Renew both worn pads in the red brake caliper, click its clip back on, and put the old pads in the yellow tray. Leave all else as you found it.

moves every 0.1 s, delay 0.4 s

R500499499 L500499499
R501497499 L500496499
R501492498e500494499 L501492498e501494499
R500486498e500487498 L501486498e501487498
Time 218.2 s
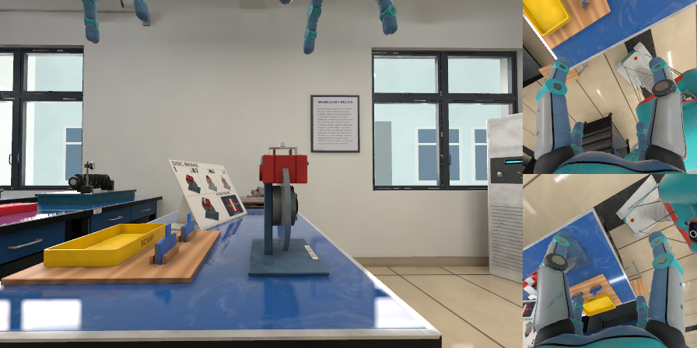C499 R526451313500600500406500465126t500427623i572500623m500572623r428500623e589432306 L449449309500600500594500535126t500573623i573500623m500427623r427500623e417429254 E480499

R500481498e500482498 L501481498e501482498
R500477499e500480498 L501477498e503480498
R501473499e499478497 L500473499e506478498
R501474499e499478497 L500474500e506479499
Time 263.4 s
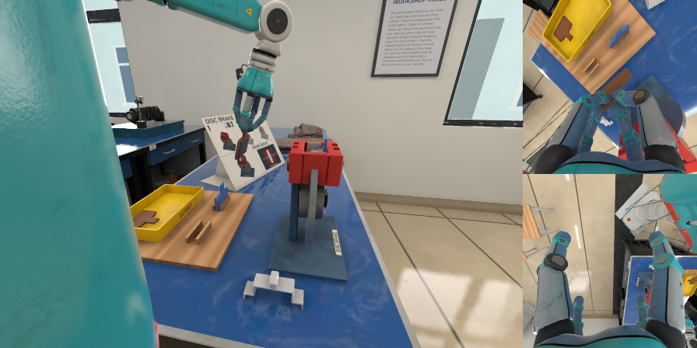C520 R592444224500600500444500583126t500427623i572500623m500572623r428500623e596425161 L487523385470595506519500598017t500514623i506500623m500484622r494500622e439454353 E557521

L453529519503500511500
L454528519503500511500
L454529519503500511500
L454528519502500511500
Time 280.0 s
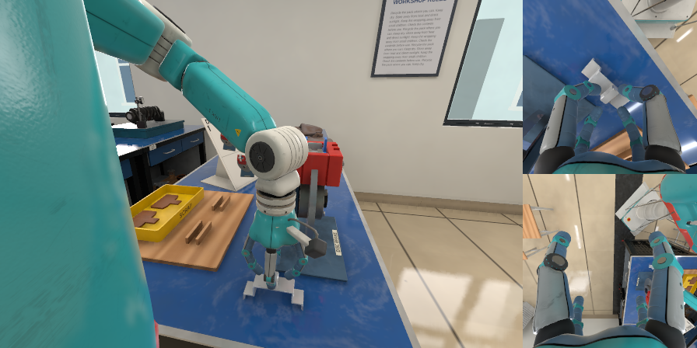C520 R592444224500600500444500583126t500427623i572500623m500572623r428500623e596425161 L507575325499600499481499402032t500522623i524500623m500477623r477500623e457481358 E557521

Li495500500r505500500
Li495500500r505500500
Li495500500r505500500
L500499499i495500500m500499500r505500500
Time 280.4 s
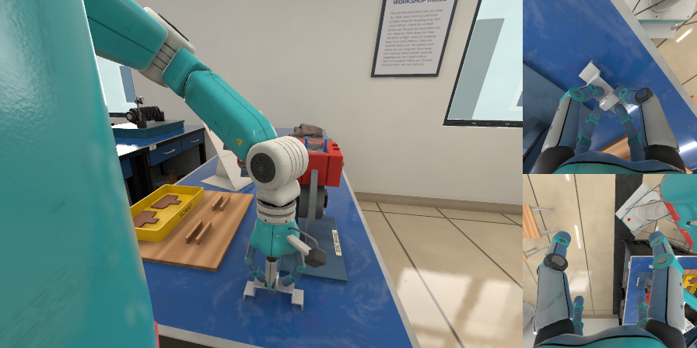C520 R592444224500600500444500583126t500427623i572500623m500572623r428500623e596425161 L507577325499600499481499402028t500519624i518500623m500478623r482500623e457483358 E557521

Li495500500r505500500
Li494500500r501500500
Lt500496498i492500496m500506498r508500496
Lt500485492i477500484m500522489r524500484
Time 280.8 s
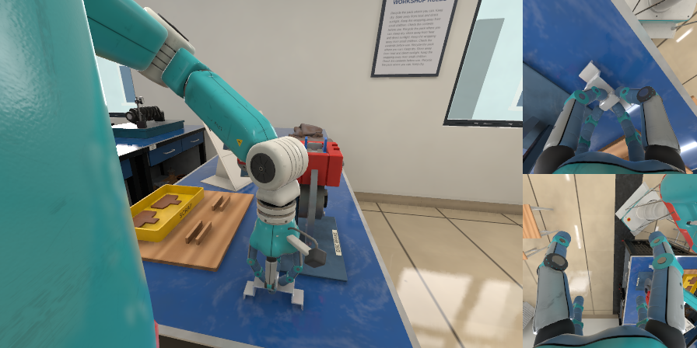C520 R592444224500600500444500583126t500427623i572500623m500572623r428500623e596425161 L508577325500600499481499402029t500520623i513500623m500477623r487500623e457483358 E557521

Lt500476485i466500470m500534478r536500470
Lt500474483i464500466m500536474r538500466
Lt500480488i470500475m500529482r532500475
L499492500t500483490i473500479m500525485r528500479
L499481500
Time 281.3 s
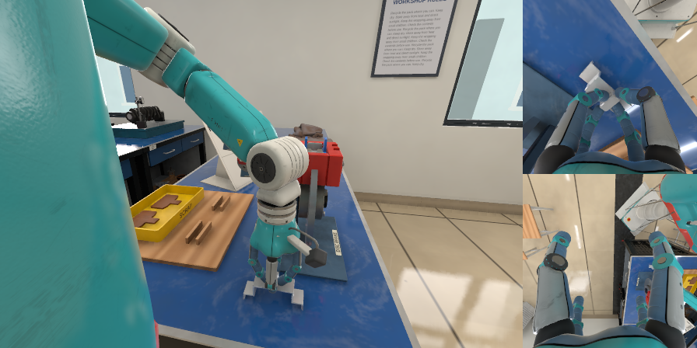C520 R592444224500600500444500583126t500427623i572500623m500572623r428500623e596425161 L508577325499600499481499402025t500518622i510500623m500480622r488500623e457483358 E557521

L500465501
L500451501
L501443501t500481489i472500478m500527484r530500477
L502440503t500478487i469500474m500530480r533500473e486464497
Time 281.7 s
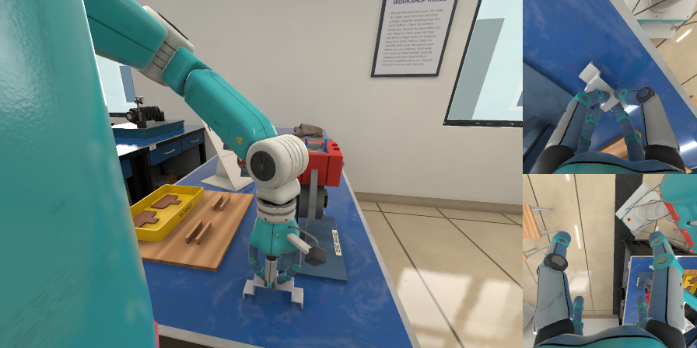C520 R592444224500600500444500583126t500427623i572500623m500572623r428500623e596425161 L507574325499600499481499402024t500517621i510500623m500480621r489500623e456481358 E557521

L505441508t500476485i466500470m500533477r536500469e485466496
L508442514499500500500t500475484i465500468m500535475r537500467e486471494
L511444521498500501500
L515448528498500501500
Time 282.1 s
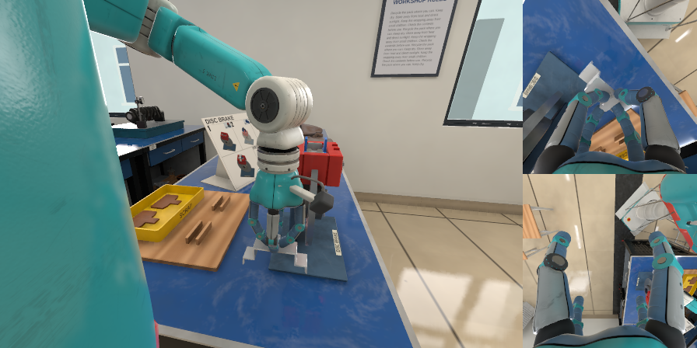C520 R592444224500600500444500583126t500427623i572500623m500572623r428500623e596425161 L508551326500600499481499402024t500517621i510500623m500480621r489500623e450467358 E557521

L519452534497500501500
L522458538497500501500
L525463541497500500500
L526468543497500500500
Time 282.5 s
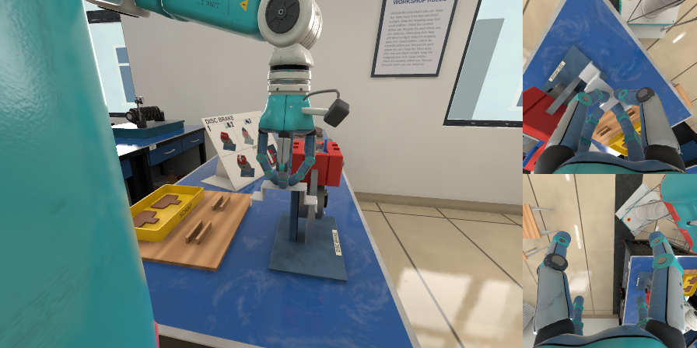C520 R592444224500600500444500583126t500427623i572500623m500572623r428500623e596425161 L512529334499600498481497402023t500517621i510500622m500480621r489500623e446458356 E557521

L525477544497500501500
L524489543497500501500e531502501
L518501534498500500500e526505501
L509513518e514507501
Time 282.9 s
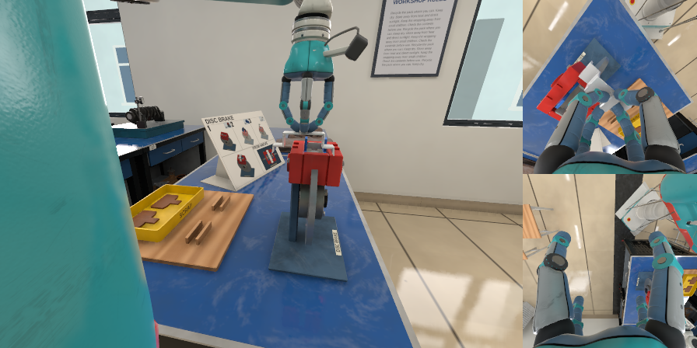C520 R592444224500600500444500583126t500427623i572500623m500572623r428500623e596425161 L522512351499600492481492402023t500517621i510500622m500480621r489500623e449454355 E557521

L502514505
L499506501
hold
hold
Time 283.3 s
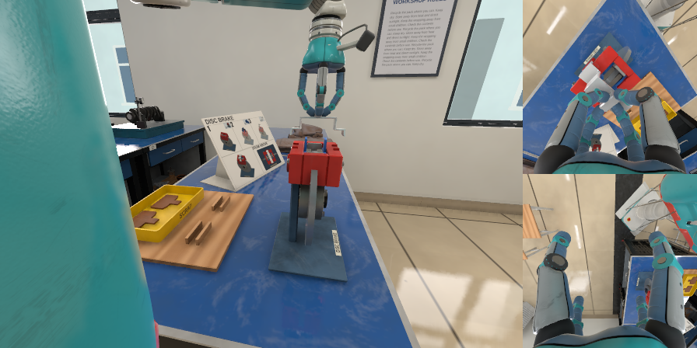C520 R592444224500600500444500583126t500427623i572500623m500572623r428500623e596425161 L531511367497599487481487403023t500517621i510500622m500480621r489500623e462456356 E557521

hold
hold
L498500498
L497503498499500501500
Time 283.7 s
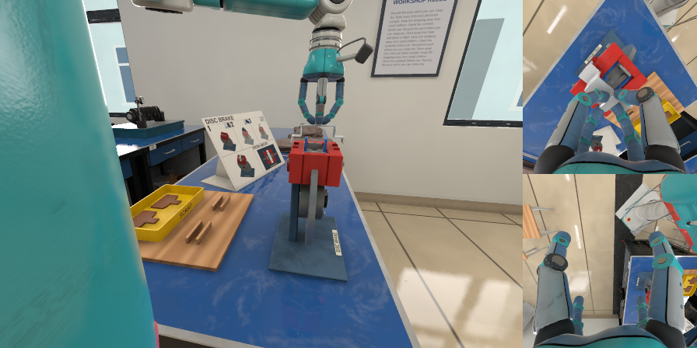C520 R592444224500600500444500583126t500427623i572500623m500572623r428500623e596425161 L531513368498599488481488403023t500517621i510500622m500480621r489500623e462457356 E557521

L497505499
L498506499
L499505499
L499504499
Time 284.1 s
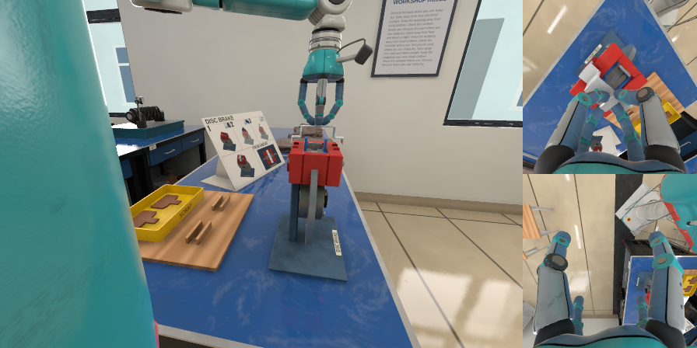C520 R592444224500600500444500583126t500427623i572500623m500572623r428500623e596425161 L531514367497599488481487403023t500517621i510500622m500480621r489500623e462458356 E557521

L499501501
L499499502501500499500
L499499500505500499500
L499500497508500498500t500475483i465500469m501535474
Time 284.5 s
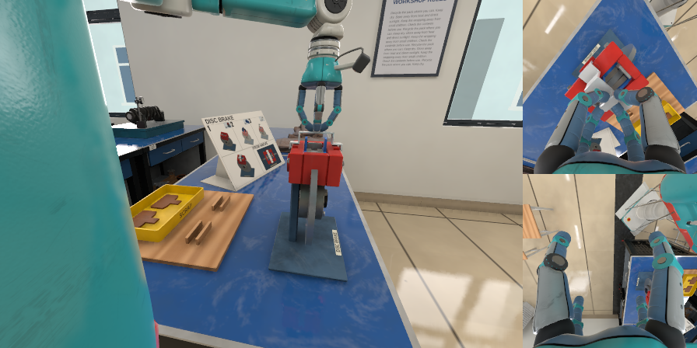C520 R592444224500600500444500583126t500427623i572500623m500572623r428500623e596425161 L531517367497599487481487403023t500517621i510500622m500480621r489500623e462459356 E557521

L499502496508500498500
L499503497506500499500
L499502498
hold
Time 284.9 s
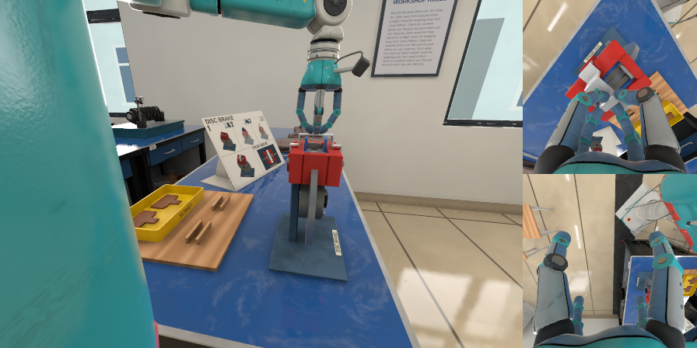C520 R592444224500600500444500583126t500427623i572500623m500572623r428500623e596425161 L531518367499600494481494402023t500517621i510500622m500480621r489500623e461458356 E557521

hold
L499499500
L499496500
hold
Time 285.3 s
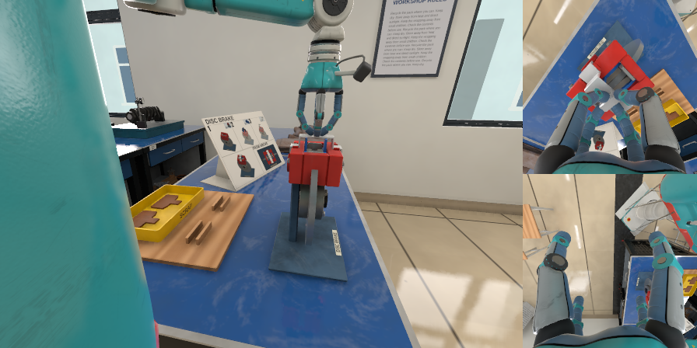C520 R592444224500600500444500583126t500427623i572500623m500572623r428500623e596425161 L531519367500600499481499402023t500517621i510500622m500480621r489500623e460458357 E557521

hold
hold
L499497500t500487493i480500487m501520489r521500486
L499498500t500501500i499500500m500501500r501500500
Lt500501500i501500500m500499500r499500500
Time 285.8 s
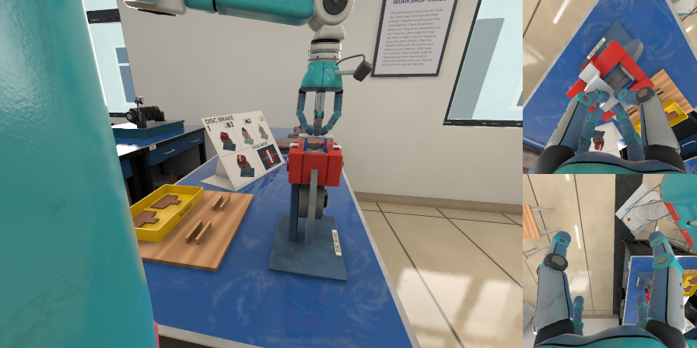C520 R592444224500600500444500583126t500427623i572500623m500572623r428500623e596425161 L531519367499600499481499402023t500517621i510500623m500480621r489500623e460458356 E557521

Lt500502500i502500500m500498500r498500500
Lt500503499i503500499m500497499r497500499
L499497500t500507500i510500499m500494500r490500499
L498490499t500508501i515500500m500493501r487500500
L497480498i512500500
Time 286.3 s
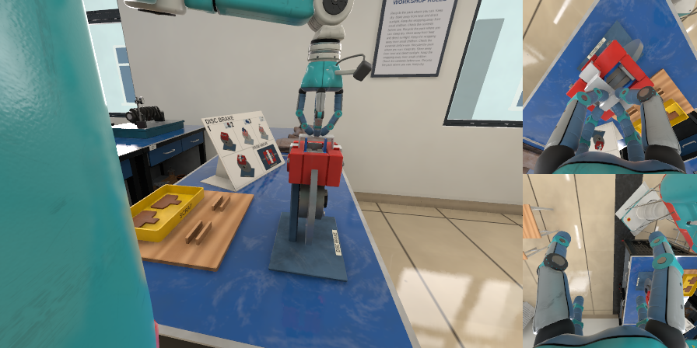C520 R592444224500600500444500583126t500427623i572500623m500572623r428500623e596425161 L531518367499600499481499402028t500519622i512500623m500478622r487500623e460458356 E557521

L495472495t500505501i510500501m500495501r490500501
L492468491t500504501i507500501m500496501r493500501
L488467486t500509500i512500500m500491500r488500500
L485470483t500504500i505500500m500497500r495500500
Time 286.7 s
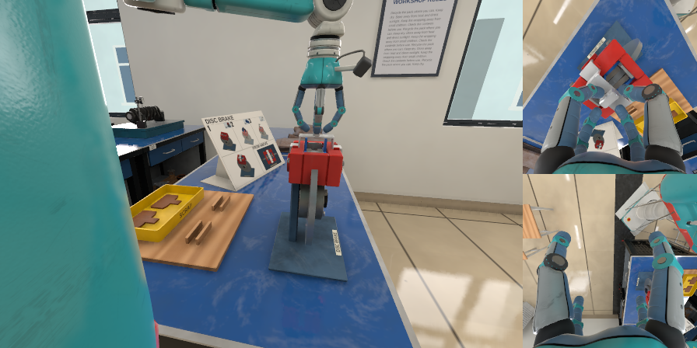C520 R592444224500600500444500583126t500427623i572500623m500572623r428500623e596425161 L530515367499600499481499402042t500527622i524500623m500472622r476500623e459456356 E557521

L486476484t500510500i511500500m500491500r489500500
L491482489
L495490495
L498496498
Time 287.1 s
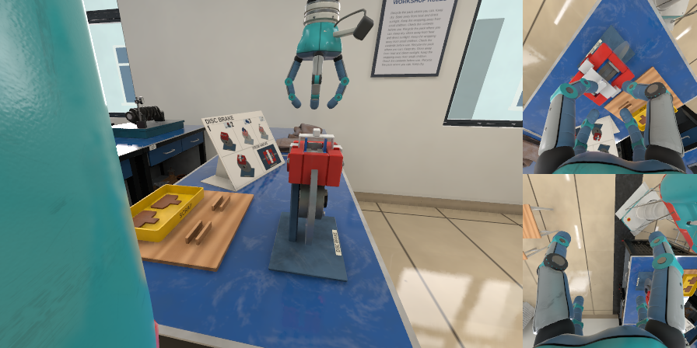C520 R592444224500600500444500583126t500427623i572500623m500572623r428500623e596425161 L526502361499600499480499402056t500534623i534500623m500465623r466500623e454452355 E557521

hold
hold
hold
hold
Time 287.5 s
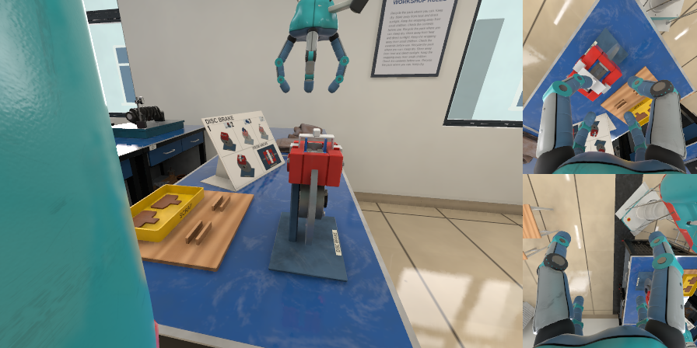C520 R592444224500600500444500583126t500427623i572500623m500572623r428500623e596425161 L523497358499600499481499402069t500541623i541500623m500459623r459500624e451450354 E557521

hold
hold
hold
hold
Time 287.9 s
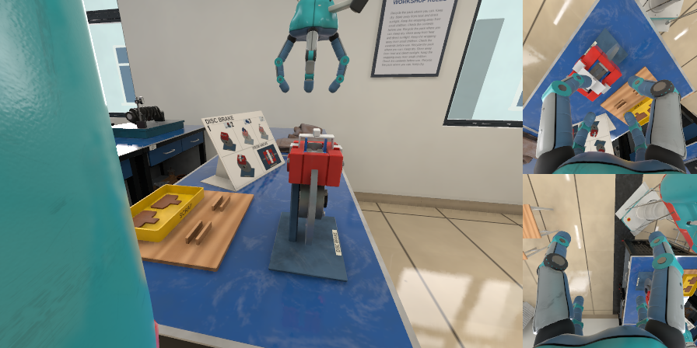C520 R592444224500600500444500583126t500427623i572500623m500572623r428500623e596425161 L523497358499600499481499402069t500542623i541500623m500459623r459500624e451450354 E557521

hold
hold
hold
hold
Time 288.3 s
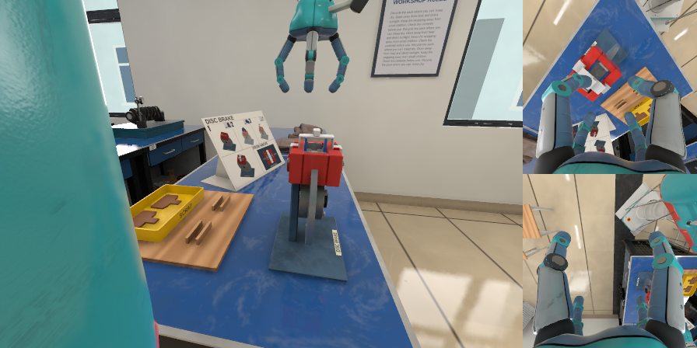C520 R592444224500600500444500583126t500427623i572500623m500572623r428500623e596425161 L523497358499600499481499402069t500542623i541500623m500459623r459500624e452450354 E557521

done
